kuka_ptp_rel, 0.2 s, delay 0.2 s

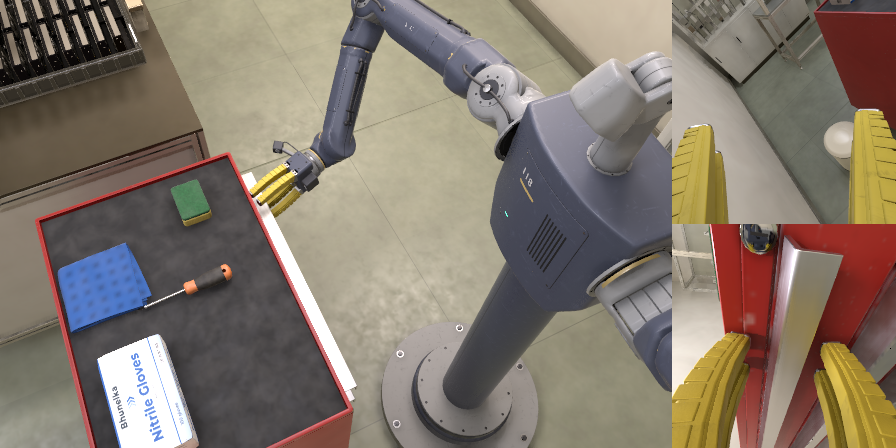R joints 43 81 -96 118 93 47 -140, 502 -410 917, 92 34 -19, -18 -6 -98, 62. L joints 147 34 89 130 31 131 111, 258 581 1205, 89 -24 -39, -41 -80 -43, 110. Camera 630 376 2095, -20 -49 -85, -93 36 1

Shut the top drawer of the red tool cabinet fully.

R: PTP_REL {A1 -2.90, A2 2.37, A3 -1.06, A4 2.39, A5 -4.12, A6 3.61, A7 -0.26}
